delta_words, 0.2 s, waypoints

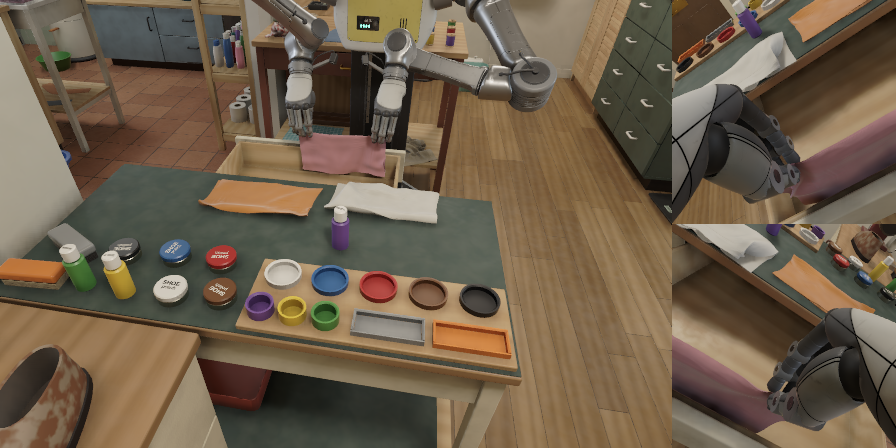R -77 546 1083, 8 100 -2, -17 0 -98, 0, tips 17 43 134, 24 58 135, 6 58 135, -11 54 132. L 115 547 1051, -8 100 1, 17 0 99, 0, tips 18 -46 133, 25 -61 135, 6 -60 135, -11 -56 131. Base. Camera 1376, 0 63 78, 100 0 0

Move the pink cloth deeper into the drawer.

R right 1 down 1 near 1t501509497i499494498m500498500r500500500 L down 1 near 2 open 1t500492498i499507498m500502498r500501500 B500500500
